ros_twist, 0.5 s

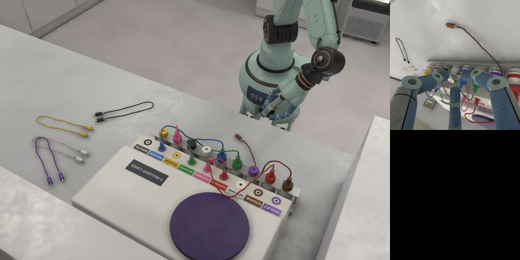R 437 141 202, 26 -51 -82, 74 65 -17, 24, tips 0 -20 147, 18 10 147, -18 10 147. Base. Camera 1360 392 1027, -62 -35 -70, -50 86 1

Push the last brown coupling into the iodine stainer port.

twist: {linear: {x: -0.029, y: -0.111, z: -0.103}, angular: {x: -0.27, y: 0.55, z: 0.14}}
gripper: {position: 0.024}
thumb: {thumb_x: 0.000, thumb_y: 0.000, thumb_z: 0.000}
index: {index_x: 0.000, index_y: 0.000, index_z: 0.000}
middle: {middle_x: 0.000, middle_y: 0.000, middle_z: 0.000}
cmd_vel: {linear: {x: 0.000, y: 0.000}, angular: {z: 0.000}}
